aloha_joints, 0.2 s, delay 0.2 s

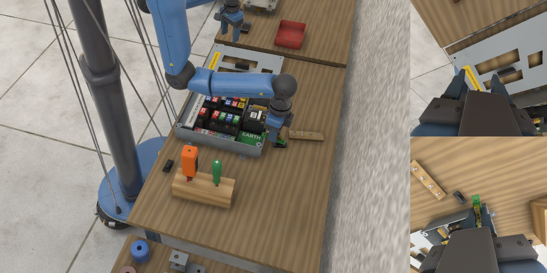R joints 40 -2 106 0 -103 11, 344 -434 120, 1 0 -100, -77 -64 0, 15. L joints -16 2 101 0 -104 32, 436 117 123, 0 0 -100, 29 -96 0, 60. Torso joints 845. Base. Camera -172 -1092 1102, 24 58 -78, 93 -38 0
[-0.271, 0.039, 1.769, 0.000, -1.808, 0.565, 0.64, 0.693, -0.038, 1.846, 0.000, -1.801, 0.186, 0.16, 0.845, 0.000, 0.000, 0.000]

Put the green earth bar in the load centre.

[-0.272, 0.041, 1.767, 0.000, -1.807, 0.566, 0.64, 0.594, -0.232, 1.949, 0.003, -1.718, 0.140, 0.00, 0.845, 0.000, 0.000, 0.000]
